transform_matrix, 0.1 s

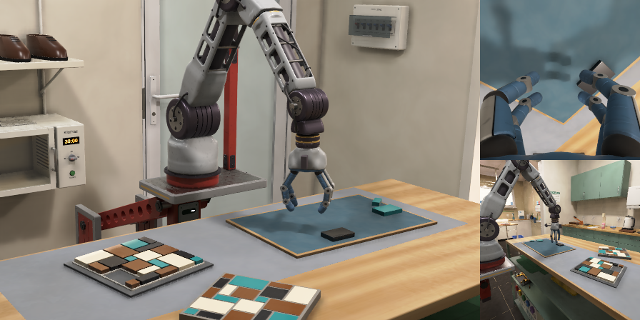R 779 18 77, 4 3 -100, 80 60 5, 56, tips 18 -36 146, 18 36 146, -18 36 146, -18 -37 146. Camera 1945 -1087 570, -77 59 -23, 60 80 2
matrix: -0.602 0.797 0.039 0.779 0.798 0.602 0.026 0.018 -0.003 0.046 -0.999 0.077; gripper: 0.056; thumb: 0.018 -0.036 0.146; index: 0.018 0.036 0.146; middle: -0.018 0.036 0.146; ring: -0.018 -0.037 0.146

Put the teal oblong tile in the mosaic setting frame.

matrix: -0.501 0.865 0.033 0.781 0.866 0.500 0.020 0.068 0.001 0.038 -0.999 0.077; gripper: 0.057; thumb: 0.018 -0.037 0.146; middle: -0.018 0.036 0.147
